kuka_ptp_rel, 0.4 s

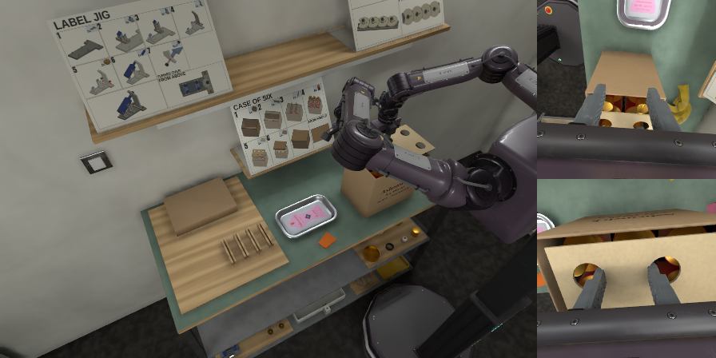R joints 104 -4 -115 68 -71 22 -18, 530 45 284, 0 0 -100, 1 -100 0, 49. L joints 129 52 -128 104 -70 27 50, 484 247 366, 0 -17 -98, 100 0 0, 50. Torso joints 924. Base. Camera -183 865 1214, 61 -27 -75, -45 -89 -4

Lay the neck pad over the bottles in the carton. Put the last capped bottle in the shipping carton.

R: PTP_REL {A1 -1.57, A2 -4.15, A3 -0.60, A4 -4.81, A5 0.07, A6 0.71, A7 0.21}
R: GRIP(39.0)
L: PTP_REL {A1 0.03, A2 0.05, A3 -0.03, A4 0.02, A5 -0.01, A6 -0.01, A7 -0.04}
